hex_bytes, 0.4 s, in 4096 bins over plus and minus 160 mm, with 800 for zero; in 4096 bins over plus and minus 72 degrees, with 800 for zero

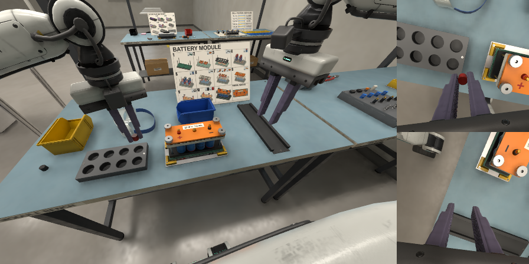R 201 238 304, 0 100 0, -44 0 90, 33. L -189 284 267, -1 100 0, 84 0 54, 17. Base. Camera 426, 0 71 70, 100 0 0

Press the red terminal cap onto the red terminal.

800800800800800800BD66FFCB3744800800800EE6800800800
